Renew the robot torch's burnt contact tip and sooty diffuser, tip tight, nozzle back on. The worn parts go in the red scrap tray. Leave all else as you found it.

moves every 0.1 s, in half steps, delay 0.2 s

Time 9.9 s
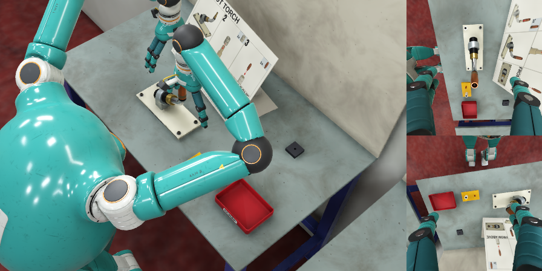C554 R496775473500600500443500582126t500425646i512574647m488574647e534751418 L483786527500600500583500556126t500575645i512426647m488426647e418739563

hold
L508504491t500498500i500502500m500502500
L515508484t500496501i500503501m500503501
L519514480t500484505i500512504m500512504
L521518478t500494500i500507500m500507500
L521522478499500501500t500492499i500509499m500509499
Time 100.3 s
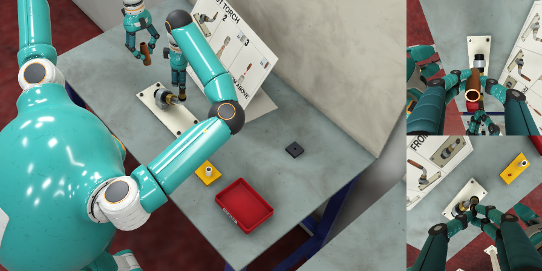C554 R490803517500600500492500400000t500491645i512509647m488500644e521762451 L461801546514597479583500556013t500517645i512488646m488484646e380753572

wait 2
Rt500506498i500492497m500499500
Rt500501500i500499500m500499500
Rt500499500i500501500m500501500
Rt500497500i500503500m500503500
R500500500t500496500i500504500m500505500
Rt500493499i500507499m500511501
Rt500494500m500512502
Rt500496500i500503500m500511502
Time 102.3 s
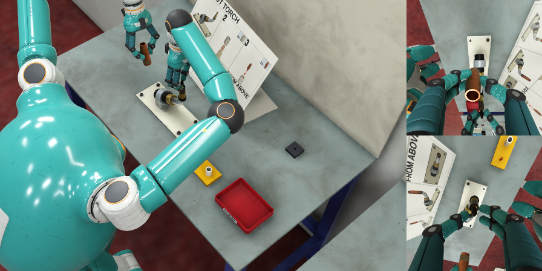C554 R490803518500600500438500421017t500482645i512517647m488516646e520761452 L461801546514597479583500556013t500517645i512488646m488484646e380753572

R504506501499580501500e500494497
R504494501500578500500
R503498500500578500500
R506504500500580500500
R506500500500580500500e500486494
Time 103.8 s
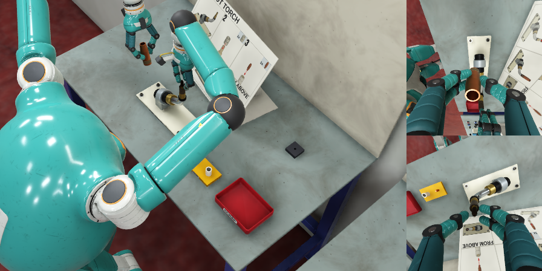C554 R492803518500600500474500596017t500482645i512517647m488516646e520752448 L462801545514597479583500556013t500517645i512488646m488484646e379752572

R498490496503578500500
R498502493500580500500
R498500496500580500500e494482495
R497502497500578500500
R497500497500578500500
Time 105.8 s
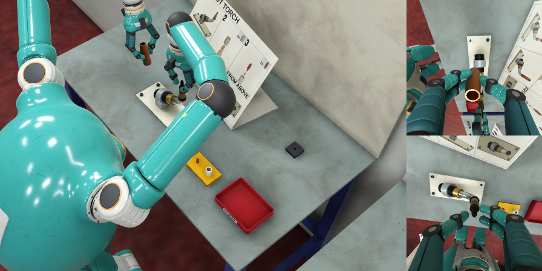C554 R490803516500600500579500438017t500482645i512517647m488516646e513737445 L461801545514597479583500556013t500517645i512488646m488484646e380753572

R501498499t500501500i500499500
R503498497t500505498i500496499m500497499
Rt500505500i500495500m500496500
hold
Rt500503501i500496501m500497501
Rt500504500i500495500m500496500
Rt500505500i500495500m500496500
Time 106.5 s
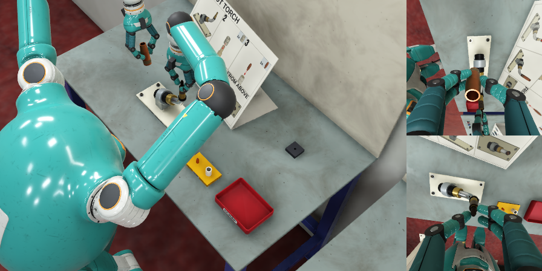C554 R491803515500600500579500438009t500487645i512513647m488513646e513737445 L461801545514597479583500556013t500517645i512488646m488484646e380753572

Rt500501500i500494500m500495500
Rt500499500i500499500
Rm500495500
Rt500505498i500495498m500499499
R500500500t500511496i500491497m500496498
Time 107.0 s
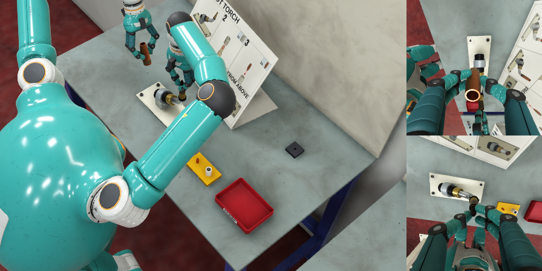C554 R491803515500600500579500438004t500488646i512510648m488507647e513737445 L461801545514597479583500556013t500517645i512488646m488484646e380753572

Rt500515494i500488495m500494496
Rt500512495m500495497
Rt500506498i500492497m500500499 Lt500469482m500527487
Rt500505498m500503501
R503500500500498500500
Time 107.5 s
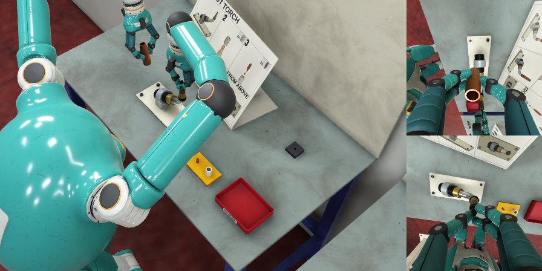C554 R490803516500600500579500439000t500491645i512509647m488502643e513737445 L461801546514597479583500556013t500517645i512488646m488484646e380753572

R503500500500484500500i500493497
R501498499500466500500
R504498498500446500500
R504498498501430499500e508512497
R506498497501422499500
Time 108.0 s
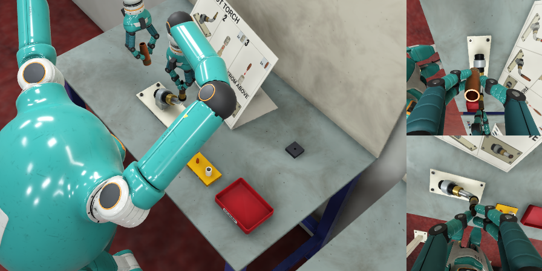C554 R491803515500600500588500453000t500490646i512509648m488504644e514739445 L461801545514597479583500556013t500516645i512487646m488484646e380753572

R504498498500422500500t500507497i500492497m500499500
R506496500500422500500t500508496i500491496m500498500e510514501
R506498500500420500500t500510495i500490495m500497499
R504496501500420500500t500508496i500491496m500499499
R504496501500420500500t500509496i500489495m500499499
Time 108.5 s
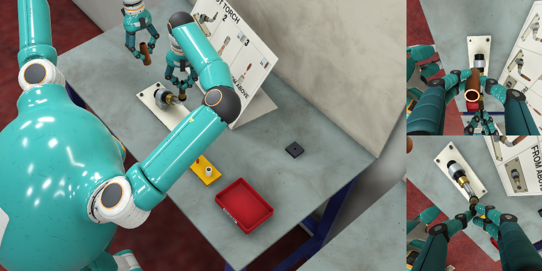C554 R492803516500600500597500523000t500490646i512509648m488503644e517743445 L461801546514597479583500556013t500516645i512487646m488484646e380754572

R503496500500420500500t500510495i500488495m500498499e506510503
R501496501500420500500t500511495m500497499
R501496501500422500500t500512495i500487494
R501498501500422500500t500511495i500486493
R502498504500420500500i500485493
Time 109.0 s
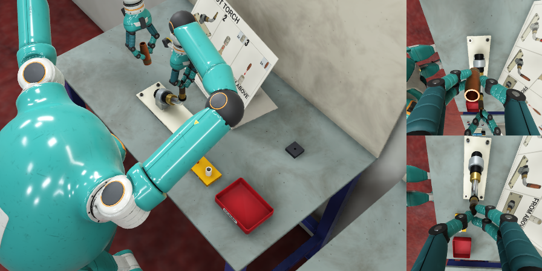C554 R493803516500600500557500582000t500491645i512510648m488501643e519748446 L461801546514597479583500556013t500516645i512487646m488484646e380753572

R502498504500420500500e502510504
R500498503500420500500 Le501506501
R500498503500420500500
R499498504500420500500
R499498504500422500500t500508497e497506506
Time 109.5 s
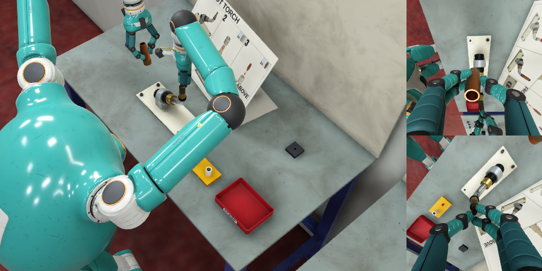C554 R493803517500600500487500599000t500492645i512510648m488501643e520752448 L461801545514597479583500556013t500516645i512487646m488484646e380754572

R497498503500422500500t500509496i500484493 Le500500500
R497498503500420500500
R496498502500420500500t500508496i500485493
R496498502500420500500t500510495i500484493
R496498499500420500500
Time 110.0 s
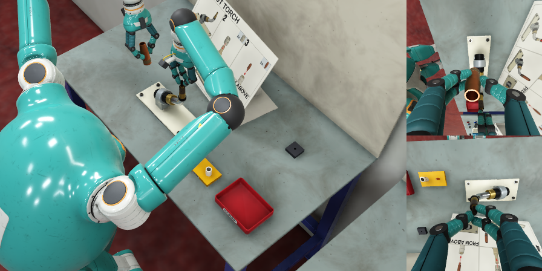C554 R492802519500600500424500565000t500492645i512510648m488501643e520755449 L461801546514597479583500556013t500516645i512487646m488484646e380753572

R496498499500420500500m500497499
R497498497500420500500
R497498497500420497500e500504503
R497500497500422497500
R497500497500422500500
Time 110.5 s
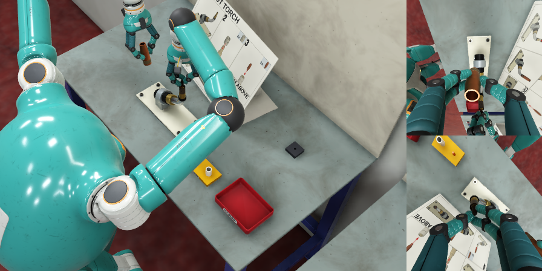C554 R491802519499600500400499497000t500492645i512510648m488501643e520758451 L461801546514597479583500556013t500516645i512487646m488484646e380754572

R498498496500420500500
R498498496500420500500e500504500
R498500496499420499500 Le499494499
R500500494500420500500e501504499
R500502494500422500500t500509496i500483492 Le501510501
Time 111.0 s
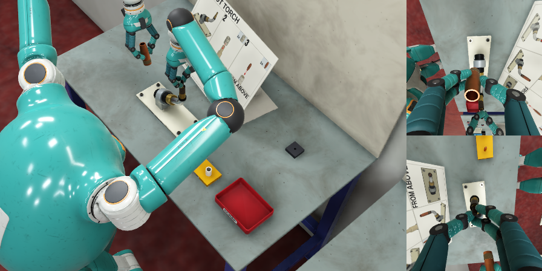C554 R490802518500600500434500425000t500492645i512510648m488501643e520760452 L462801546515597479583500556013t500516645i512487646m488484646e379752572

R500498494501424499500e503502497
R503500494500436500500 Le501510501
R501498496500454497500e501498499
R503502497500476500500
hold
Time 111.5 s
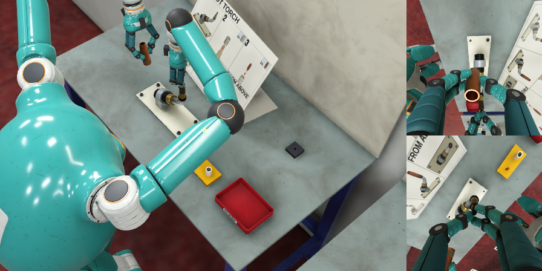C554 R490802517499600500485500401000t500491645i512509647m488500643e521763452 L461801545514597479583500556013t500516645i512487646m488484646e380754572

hold
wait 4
R503498500
hold
R503496500
Re498488496
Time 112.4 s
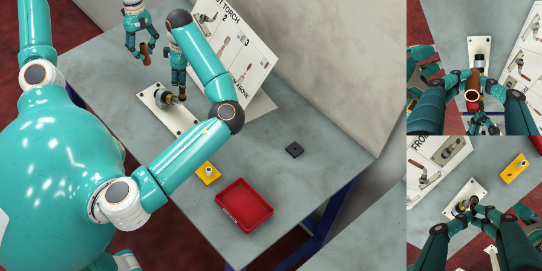C554 R490802517499600500493500400000t500491645i512509647m488500643e521762452 L461801545514597479583500556013t500516645i512487646m488484646e380754572

hold
R503496500
R500500500500500500500
Rt500512495i500485494
hold
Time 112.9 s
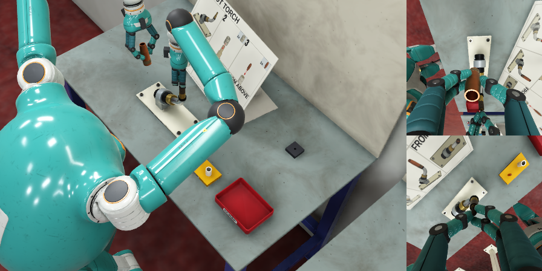C554 R490802517499600500493500400000t500491645i512509647m488500643e520761451 L461801545514597479583500556013t500516645i512487646m488484646e380753572

hold
L500498500
R501500499
Rt500506498i500492497m500499500 Lm500528486
Rt500501500i500500501m500499500
Rt500499500i500502500m500502500
Rt500497500i500503500m500503500
Rt500496499i500504499m500505500
Rt500492499i500508499m500510501
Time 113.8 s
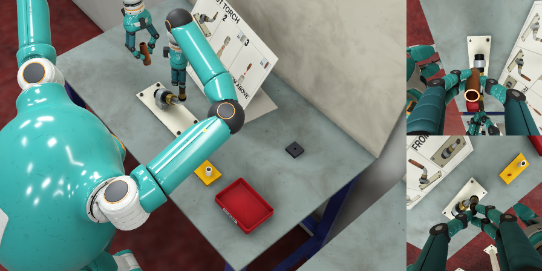C554 R490802517499600500493500400000t500489646i512511648m488501643e520761451 L461801546514597479583500556013t500516645i512487646m488484646e379753572

Rt500492499i500506499m500511502
Rt500496500m500510503
Ri500501500m500507502
hold
R500500500500508500500m500503501
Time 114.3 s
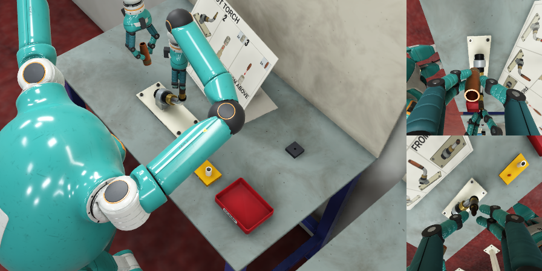C554 R490802517499600500493500400017t500481645i512518647m488513646e520761451 L461801545514597479583500556013t500516645i512487646m488484646e380753572

R499500501500524500500i500499500
R500502503500544500500m500501500
R500502503500564500500
R503500503499576501500
R503500503499578501500
